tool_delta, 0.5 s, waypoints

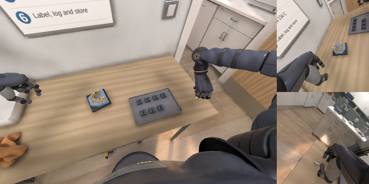R 341 509 346, 0 100 0, 35 0 -94, 9, tips 18 30 106, 18 64 108, 6 44 74, -10 40 66, -22 39 59. L -400 348 225, 0 100 0, -43 0 -90, 11, tips 15 -29 124, 15 -66 126, 6 -43 74, -10 -40 66, -21 -39 59. Base. Camera 551, 0 81 58, 100 0 0

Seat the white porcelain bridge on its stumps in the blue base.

R500502532500500500499t500500501i500500500m500500500r500500499l500500500 L500500500500500500499t500500500i500500500m500499500r500500500l500500499 B500500500
